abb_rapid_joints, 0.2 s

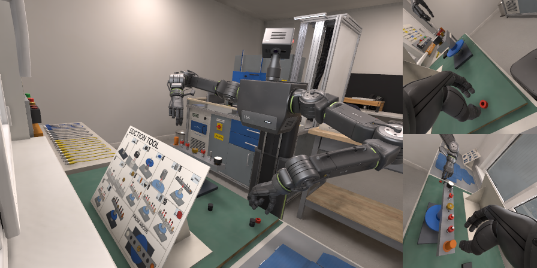R joints 121 73 -116 124 104 -51 -8, 439 -207 1062, 0 0 -100, 57 82 0, 26, tips 12 20 105, 20 58 105, 5 59 106, -8 34 55, -18 33 49. L joints 54 69 -75 105 106 -53 -62, 426 247 868, 0 0 -100, -12 99 0, 28, tips 13 -19 105, 20 -60 105, 5 -59 105, -8 -34 55, -18 -33 50. Torso joints 739. Base. Camera 998 533 1273, -66 -70 -27, -74 67 8
T_ROB_R: MoveAbsJ [120.5,72.5,-116.5,123.5,103.9,-50.5,-8.4], vmax, fine, tool0;
T_ROB_R: g_MoveTo 25.8;
T_ROB_R: Set_thumb [12.2,20.0,104.6];
T_ROB_R: Set_index [20.4,58.3,105.4];
T_ROB_R: Set_middle [5.2,58.6,105.8];
T_ROB_R: Set_ring [-8.3,33.6,55.4];
T_ROB_R: Set_little [-18.2,33.4,49.4];
T_ROB_L: MoveAbsJ [54.2,69.4,-74.8,105.3,106.4,-53.2,-61.7], vmax, fine, tool0;
T_ROB_L: g_MoveTo 28.2;
T_ROB_L: Set_thumb [12.8,-18.7,104.5];
T_ROB_L: Set_index [19.6,-59.6,105.2];
T_ROB_L: Set_middle [5.3,-59.3,105.3];
T_ROB_L: Set_ring [-8.4,-33.7,55.1];
T_ROB_L: Set_little [-17.8,-32.7,50.5];
Set_torso [739.0];
Set_base [0.0,0.0,0.0];

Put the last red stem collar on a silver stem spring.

T_ROB_R: MoveAbsJ [120.5,72.5,-116.5,123.5,103.9,-50.6,-8.3], vmax, fine, tool0;
T_ROB_R: g_MoveTo 25.4;
T_ROB_R: Set_thumb [12.3,20.1,104.7];
T_ROB_R: Set_index [20.4,57.4,105.3];
T_ROB_R: Set_little [-18.0,33.4,49.1];
T_ROB_L: MoveAbsJ [53.0,68.7,-75.2,104.3,106.0,-52.0,-62.6], vmax, fine, tool0;
T_ROB_L: g_MoveTo 27.9;
T_ROB_L: Set_thumb [12.7,-18.5,104.5];
T_ROB_L: Set_index [19.4,-59.7,105.2];
T_ROB_L: Set_middle [6.0,-59.5,105.3];
T_ROB_L: Set_ring [-8.4,-33.8,55.0];
T_ROB_L: Set_little [-17.6,-32.0,50.0];
Set_base [0.0,0.1,0.0];
